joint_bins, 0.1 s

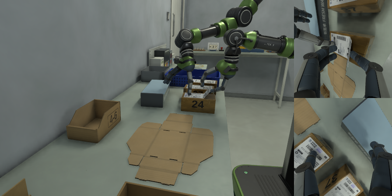R joints -29 40 39 35 -78 55, 628 145 93, 33 13 -93, 74 -65 17, 126, tips 0 -77 145, 12 74 146, -12 74 146. L joints -1 -9 109 0 -100 -8, 494 205 109, 64 -10 -76, -75 12 -65, 30, tips 0 24 145, 12 -23 147, -12 -23 146. Torso joints 757. Base. Camera 639 1218 374, 12 -94 -30, -99 -13 -1

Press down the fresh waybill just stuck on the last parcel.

128 128 128 128 128 128 241 128 128 128 128 128 128 128 128 128 128 128 128 128 128 128 56 128 128 128 128 128 128 128 128 128 128 128 128 128
